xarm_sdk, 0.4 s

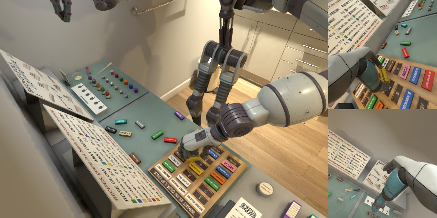R 696 -121 546, 0 0 -100, 100 0 0, 119, tips 21 -13 152, 30 130 154, 6 130 155. L 644 342 84, 0 0 -100, -76 64 0, 33, tips 22 -21 153, 22 -94 155, 9 -55 79. Camera 1001 578 782, -47 -52 -71, -71 70 -4
right.set_servo_cartesian([696.2, -120.7, 546.2, -179.9, 0.0, 90.0])
right.set_gripper_position(850)
right.move_thumb(21.3, -13.5, 151.9)
right.move_index(30.0, 129.6, 153.6)
right.move_middle(5.7, 130.3, 154.5)
left.set_servo_cartesian([644.0, 341.6, 83.7, -179.8, 0.1, -130.1])
left.set_gripper_position(237)
left.move_thumb(21.8, -20.9, 153.1)
left.move_index(21.6, -93.8, 154.6)
left.move_middle(8.9, -55.4, 79.4)

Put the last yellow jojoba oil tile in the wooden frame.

right.set_servo_cartesian([696.5, -121.0, 546.7, -179.9, -0.1, 90.0])
left.set_servo_cartesian([679.4, 384.1, 83.5, -180.1, 0.2, -150.2])
left.set_gripper_position(129)
left.move_thumb(23.1, -36.0, 151.1)
left.move_index(23.4, -79.3, 152.5)
left.move_middle(9.0, -55.5, 79.5)
